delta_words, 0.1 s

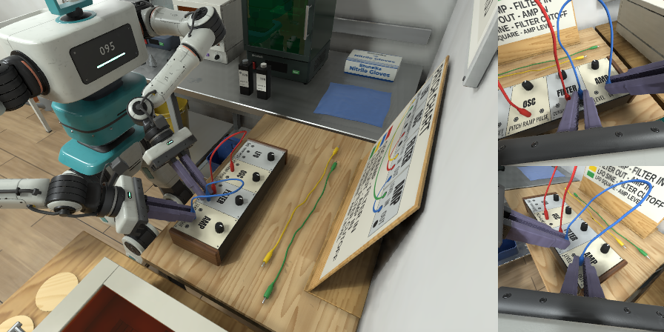R -171 577 445, 72 63 28, 36 0 -93, 10. L -138 579 512, 58 65 -50, -65 0 -76, 10. Base. Camera 657, -3 69 72, 100 4 0

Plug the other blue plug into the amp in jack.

R left 1 up 1 tipaway 0 close 10 L up 3 near 1 tipaway 0 close 10 B500500500
